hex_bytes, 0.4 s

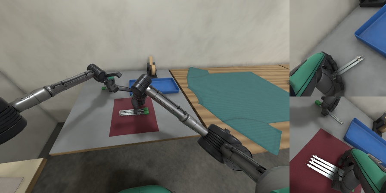R -43 426 333, -6 96 -26, -10 25 96, 13, tips 17 27 107, 17 67 108, 6 43 74, -10 40 66, -21 39 60. L -213 436 523, 0 100 0, 1 0 -100, 7, tips 18 -30 106, 18 -60 107, 6 -44 74, -10 -40 65, -21 -39 59. Base. Camera 432, 2 69 72, 100 -3 0

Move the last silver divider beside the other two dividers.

800800800800800800DEA800800800800800800800800800800800800800800800800800800800800800FFF7FD7C37E980484A7EA8017FF7D08018017D080E7F37DD800800800
